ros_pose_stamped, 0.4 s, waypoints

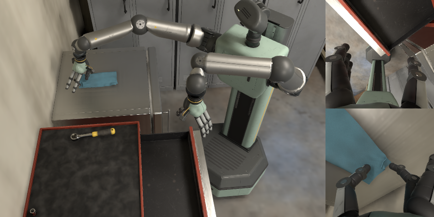R 550 -714 35, 11 -4 -99, 98 16 10, 42, tips 0 -31 145, 23 102 129, 0 29 147, -23 102 130. L 526 16 244, 0 0 -100, 0 -100 0, 126, tips 0 76 145, 23 -74 147, 0 -74 147, -23 -74 147. Camera 1232 466 1339, -48 -42 -77, -65 76 -1
right_pose: {position: {x: 0.5497, y: -0.7143, z: 0.0346}, orientation: {x: 0.646, y: 0.761, z: 0.019, w: 0.054}}
right_gripper: {position: 0.0421}
right_thumb: {thumb_x: 0.0000, thumb_y: -0.0305, thumb_z: 0.1451}
right_index: {index_x: 0.0230, index_y: 0.1022, index_z: 0.1295}
right_middle: {middle_x: 0.0000, middle_y: 0.0293, middle_z: 0.1467}
right_ring: {ring_x: -0.0230, ring_y: 0.1021, ring_z: 0.1297}
left_pose: {position: {x: 0.5256, y: 0.0164, z: 0.2442}, orientation: {x: -1.000, y: 0.000, z: 0.001, w: 0.001}}
left_gripper: {position: 0.1261}
left_thumb: {thumb_x: 0.0000, thumb_y: 0.0757, thumb_z: 0.1449}
left_index: {index_x: 0.0230, index_y: -0.0741, index_z: 0.1465}
left_middle: {middle_x: 0.0000, middle_y: -0.0741, middle_z: 0.1465}
left_ring: {ring_x: -0.0230, ring_y: -0.0741, ring_z: 0.1465}

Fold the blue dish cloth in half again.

right_pose: {position: {x: 0.5509, y: -0.7138, z: 0.0499}, orientation: {x: 0.649, y: 0.758, z: 0.018, w: 0.057}}
right_gripper: {position: 0.0429}
right_thumb: {thumb_x: 0.0000, thumb_y: -0.0310, thumb_z: 0.1449}
right_index: {index_x: 0.0230, index_y: 0.1029, index_z: 0.1288}
right_middle: {middle_x: 0.0000, middle_y: 0.0304, middle_z: 0.1470}
right_ring: {ring_x: -0.0230, ring_y: 0.1027, ring_z: 0.1289}
left_pose: {position: {x: 0.5256, y: 0.0163, z: 0.2441}, orientation: {x: -1.000, y: 0.000, z: 0.001, w: 0.000}}
